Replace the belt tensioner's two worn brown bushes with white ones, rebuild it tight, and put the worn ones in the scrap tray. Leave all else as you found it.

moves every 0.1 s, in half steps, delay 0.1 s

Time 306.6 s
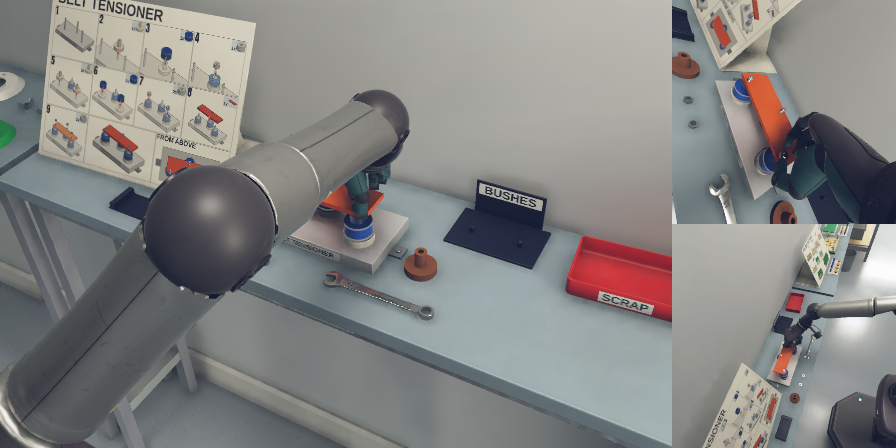C540 R498664464501600499468501595009t517530607i518564608m506543574r490540566l479539559e477594362

R500504496501386502500
R498508496501416502500
R498506496499450503500
R498502496
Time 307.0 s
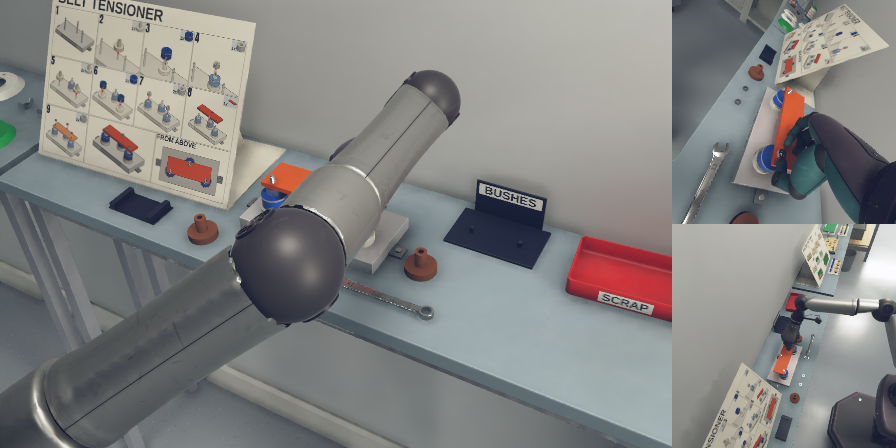C540 R499665464501600500423501564009t517530607i518564608m506543574r490540566l479539559e484605370

hold
hold
hold
R497500499500502500500t500505500i501495500
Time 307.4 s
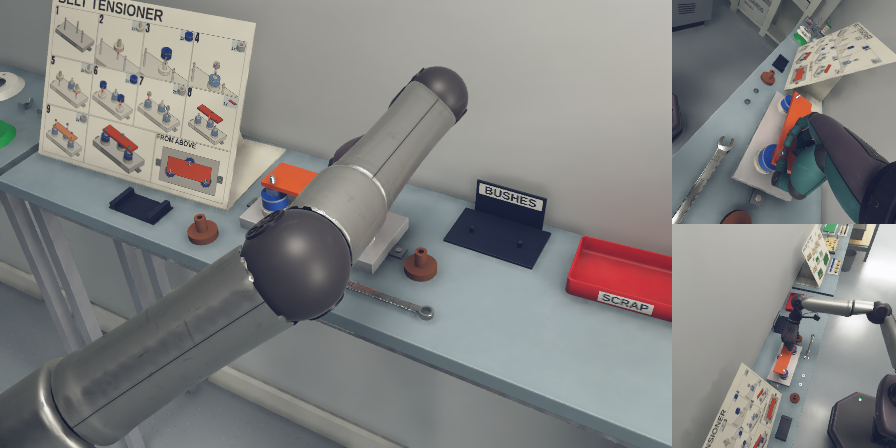C540 R499665464500600500417500556009t517530607i518564608m506543574r490540566l479539559e484608373

R499500498500504500500
R499498498500508500500i500495500
R499498498500512500500i500495500
R499498498500530500500t500497499i500499499
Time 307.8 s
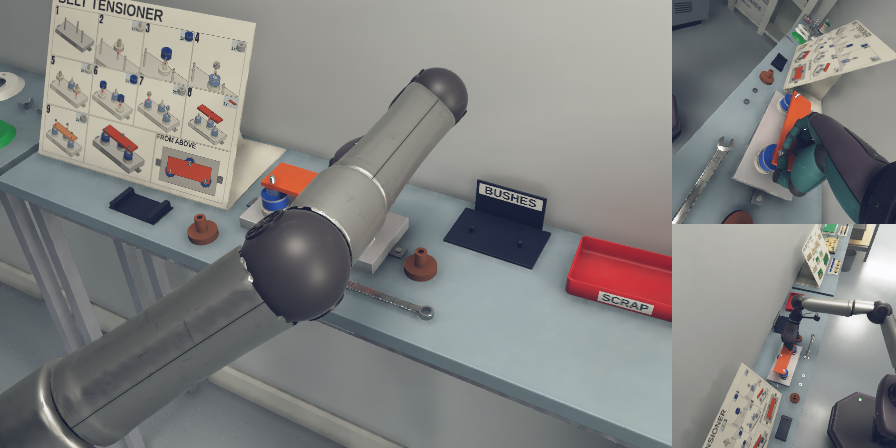C540 R499665464500600500418500558003t517534607i518559608m506543574r490540566l479539559e484608373

R499498498500554500500t501501498i501496498m500500499r500500499
R501498497500584500500t501506496i502493495m500500497r500500497l500500498
R500498496502606499500t501510495i502490494l501500497e450414432
R500500496502622499500t501509496m500500497r500500497
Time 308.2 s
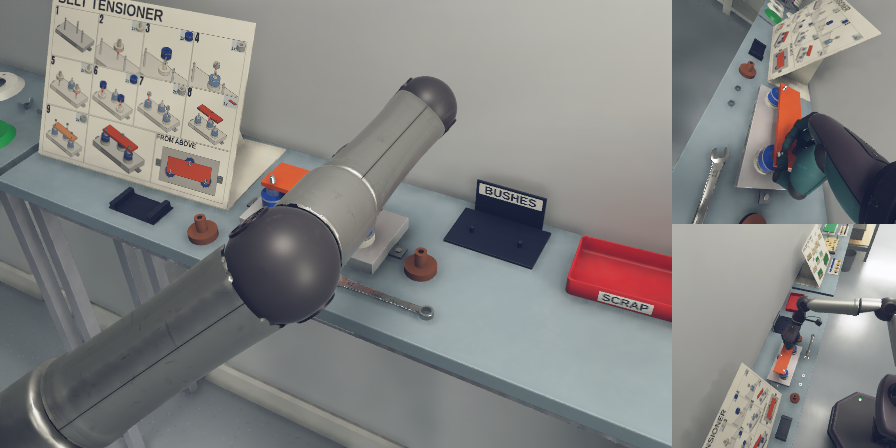C540 R499665464500600499440501580002t518534605i519558608m506543572r490540564l479539558e482602367

R497500495502630499500t501510496i502489494m500500497r500500497l501501497
R497500495500632500500m500500497r500500497
R495502496500630500500m500500497r500500497l500500498
R495502496502622499500m500500497r500500497l500500498
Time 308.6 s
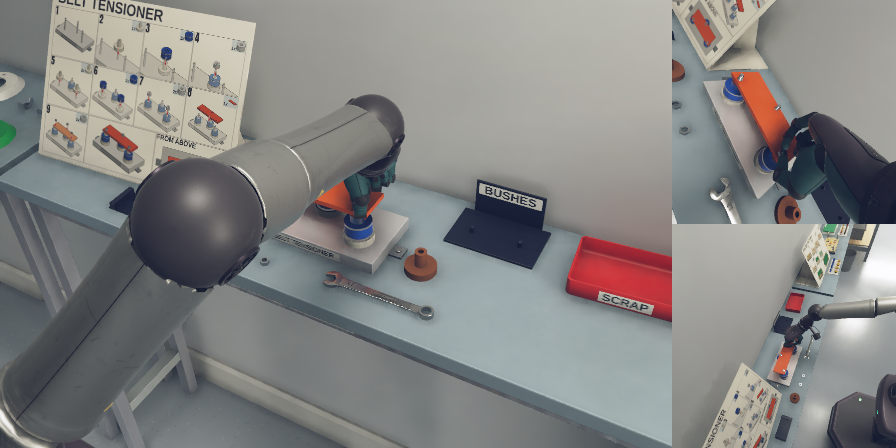C540 R499665464499600499506502600001t518534605i521558608m506543568r490540561l479540555e468585361

R495500496504610498500
R495500496504602498500i499489494m500500497r500501497l500501498
R496500497501598497500
R496500497501598497500
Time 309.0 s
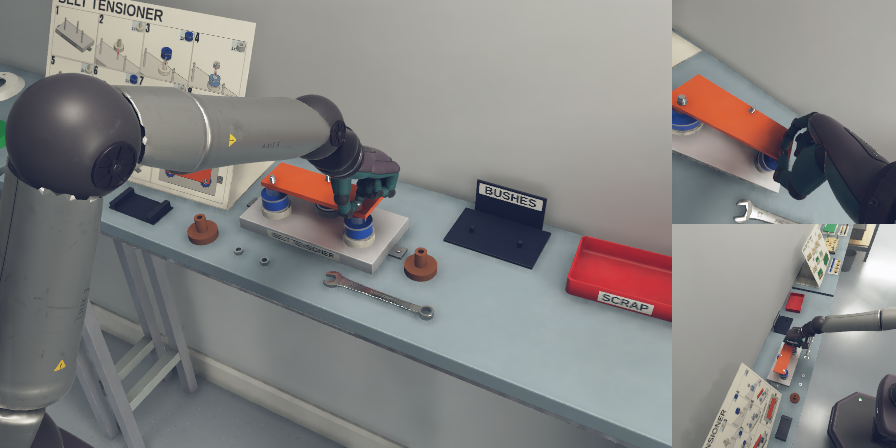C540 R499665463499600500567501574001t517534605i519558608m506543565r490541557l479540552e440571376

R496500497499604498500m500501498r499501499l500501499e411502584
R496498497499614498500
R496498497499624498500
R496498497498632496500m500501500r500502499
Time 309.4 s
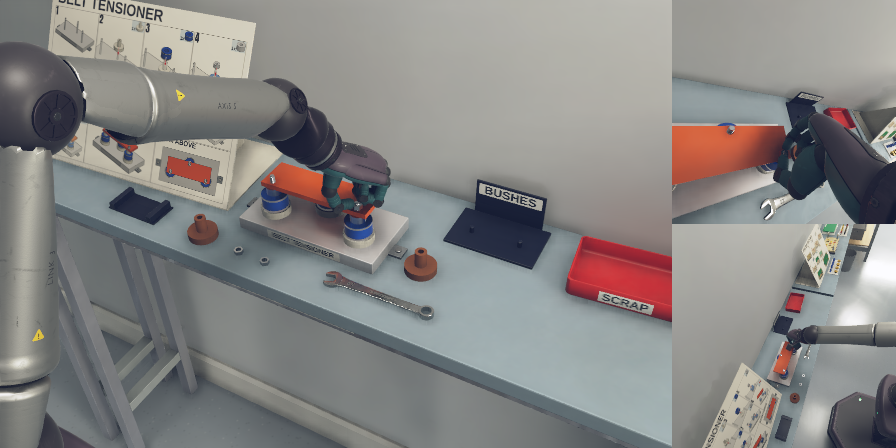C540 R499665463498600500597502523002t518534606i518558608m506544563r490542556l478541551e428572390

R496498497498628496500
R495498498498620496500
R495498498498600496500
R495500498497578499500
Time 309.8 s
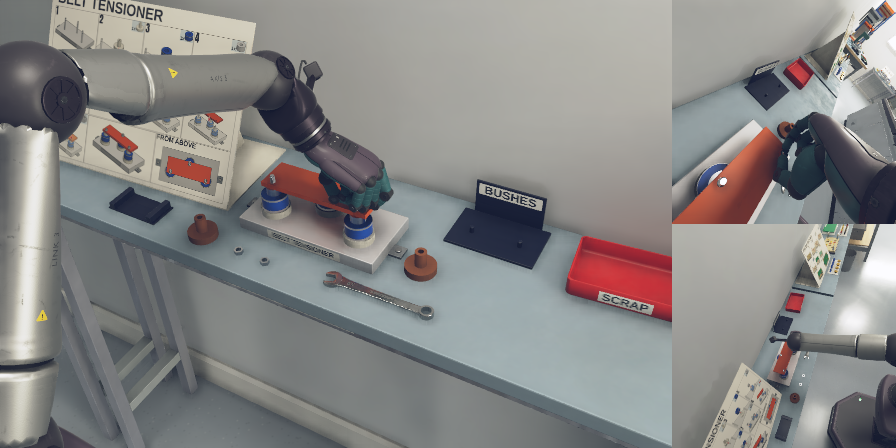C540 R499665463499600501591501458002t518534606i518558608m506545563r490543556l478541551e425580404

R496500500497554499500
hold
hold
hold
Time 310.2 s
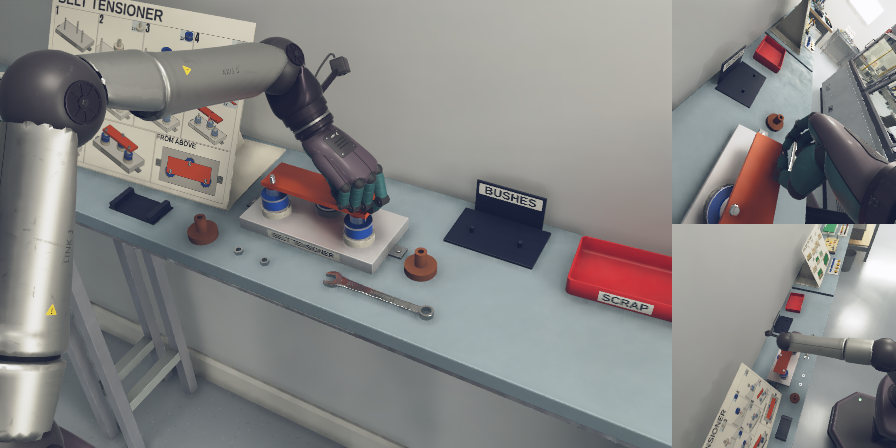C540 R498665463500600500578500438002t518534606i518558608m506545563r490543556l478541551e426585410

hold
hold
R497498499500494500500t500505498i501494497
R497496499500484500500t501500500i500499500
R497494499500462500500t500498500i500502500
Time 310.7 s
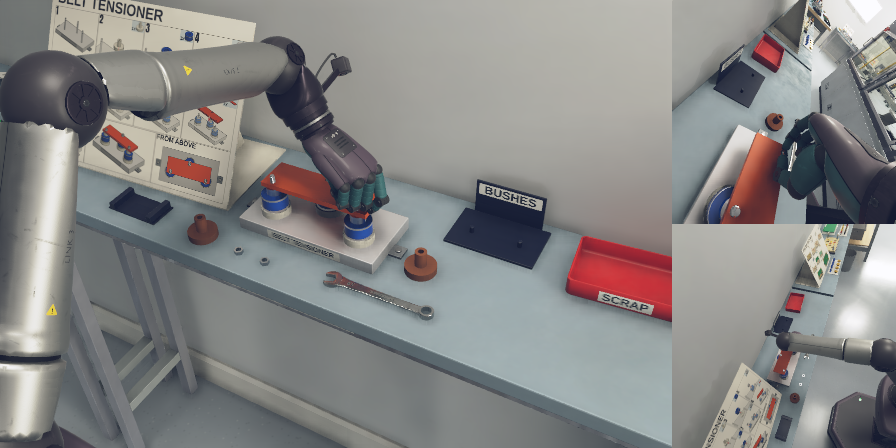C540 R498665463500600500579500439002t518534606i518558609m506545563r490543556l478541551e426584409

R499494498500436500500t500495500i500504499e495458448
R501496497500408500500t500496500i500505499
R503496496500384500500
R503498496500370500500i499503500m500499504r500499502l500499502
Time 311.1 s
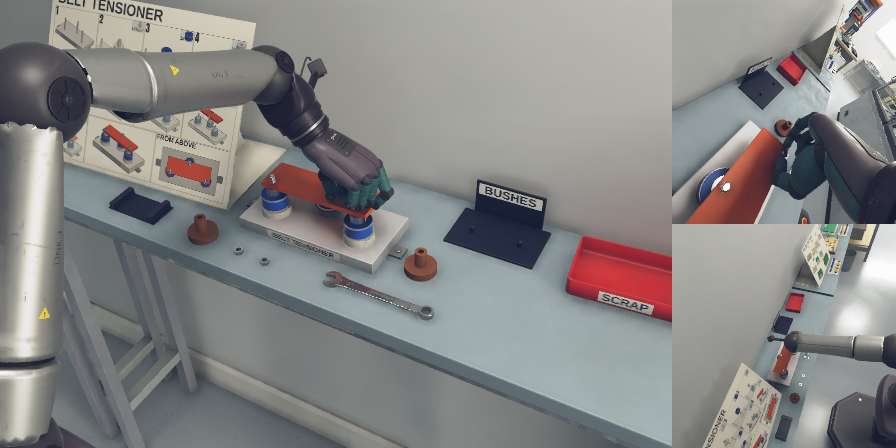C540 R498665463499600500598500478009t518530606i518563608m506545563r490543556l478541551e425577399

R501498497502366499500t499500500m500498507r500498506l500498505
R501498497502372499500m500498508r500499503l500499504
R501496497502382499500m500500506r500498506
R502496499502392499500i500499500m500500504r500499505l501500502
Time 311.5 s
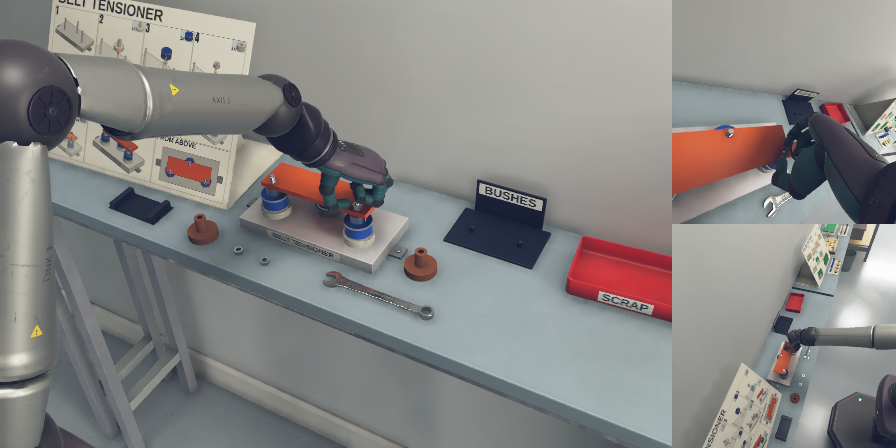C540 R498665463499600499588502547009t517530606i517565608m506543571r490541561l478540555e431570385

R504496498504396498500
R504496498504400498500m500500502r500500502l500500502
R504496500503394501500r500500501l500500502e637540404
R503494501503386501500
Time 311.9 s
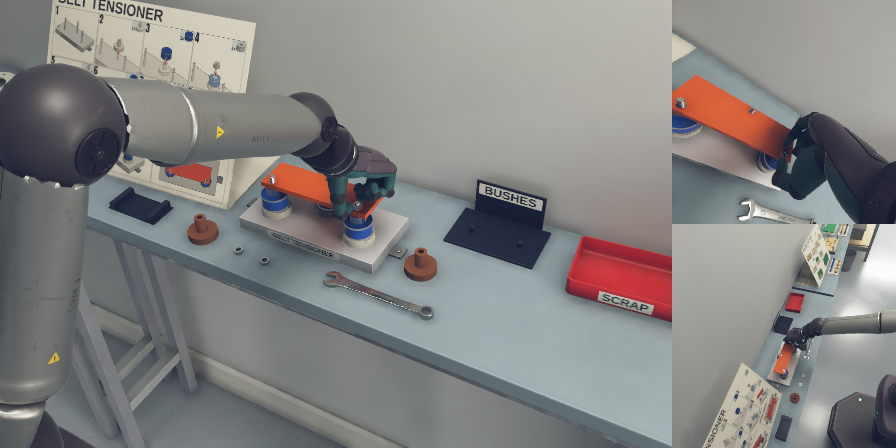C540 R498666463500600498549502587008t517530606i518564608m506543574r490540565l478540558e447572372

R504492500504376503500r500500501
R504488500505368502500l500500501
R504490500506362503500
R504492498505360504500
